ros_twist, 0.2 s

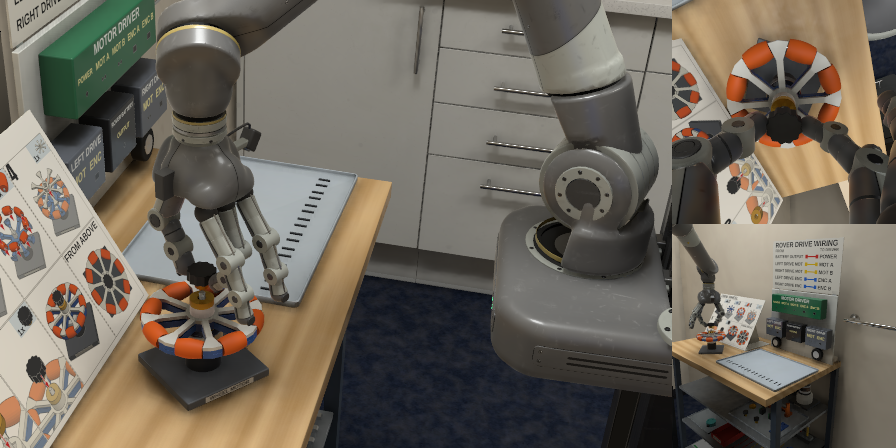R 515 151 955, 0 0 -100, -89 46 0, 29, tips 0 -27 175, 30 95 176, 0 25 178, -30 95 176. Camera 221 1160 1640, 12 -85 -51, -99 -16 5

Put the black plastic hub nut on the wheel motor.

twist: {linear: {x: 0.000, y: 0.001, z: -0.011}, angular: {x: 0.00, y: 0.00, z: 0.00}}
gripper: {position: 0.014}
thumb: {thumb_x: 0.000, thumb_y: 0.000, thumb_z: 0.000}
index: {index_x: 0.000, index_y: 0.000, index_z: 0.000}
middle: {middle_x: 0.000, middle_y: 0.000, middle_z: 0.000}
ring: {ring_x: 0.000, ring_y: 0.000, ring_z: 0.000}
